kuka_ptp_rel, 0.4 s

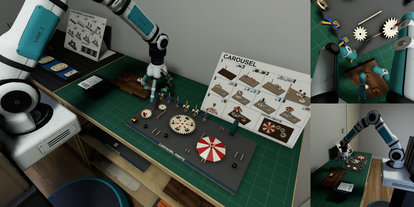R joints 13 34 100 0 46 -111, 590 -117 90, -1 1 -100, -14 99 1, 52, tips 0 -34 135, 113 -37 129, 20 27 135, -20 28 135, -109 -35 133. Torso joints 684. Base. Camera -31 -570 644, 61 45 -65, 60 -80 1

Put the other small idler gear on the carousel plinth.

PTP_REL {A1 5.72, A2 3.67, A3 1.92, A4 -0.81, A5 -6.10, A6 -20.14}
GRIP(52.1)
SET_little({little_x -0.1, little_y 0.1, little_z 0.0})
